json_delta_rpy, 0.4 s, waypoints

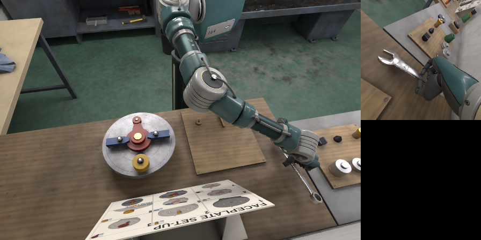R 637 17 21, 1 -13 -99, 22 97 -12, 8, tips 17 31 107, 17 63 109, 6 45 63, -10 43 55, -22 42 51. Base. Camera 686 -514 734, -49 31 -82, 51 86 2

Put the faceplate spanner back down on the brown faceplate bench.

{"arm": {"position": {"x": -0.2, "y": 0.4, "z": -17.5}, "rotation": {"roll": 0.0, "pitch": -0.3, "yaw": -0.1}, "grip": 0.00, "thumb": {"thumb_x": 0.2, "thumb_y": 9.8, "thumb_z": -3.7}, "index": {"index_x": 2.9, "index_y": -13.5, "index_z": -9.4}, "middle": {"middle_x": 0.0, "middle_y": 0.0, "middle_z": -0.1}, "ring": {"ring_x": -0.1, "ring_y": 0.1, "ring_z": -0.1}, "little": {"little_x": 0.3, "little_y": 0.0, "little_z": 0.0}}}
